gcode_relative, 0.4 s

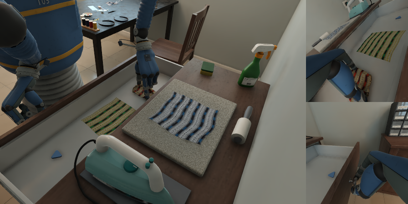R 348 -310 44, 53 -4 -85, -6 -100 1, 12, tips 25 41 198, 32 86 199, 11 72 101, -19 69 90. L 547 225 26, 1 0 -100, -83 56 -1, 77, tips 26 -2 201, 27 -142 204, 11 -70 106, -18 -66 94. Camera 1048 -559 730, -36 66 -65, 84 54 8

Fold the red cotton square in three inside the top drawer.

T1 G91 G1 X0.0 Y0.0 Z0.0 A0.0 B0.0 C0.0 S0.1
T2 G91 G1 X0.5 Y0.1 Z6.5 A0.0 B0.0 C0.0 S62.3
T2 M100 (middle) 0.0 -1.6 -2.8
T2 M100 (ring) 0.0 -1.8 -2.1
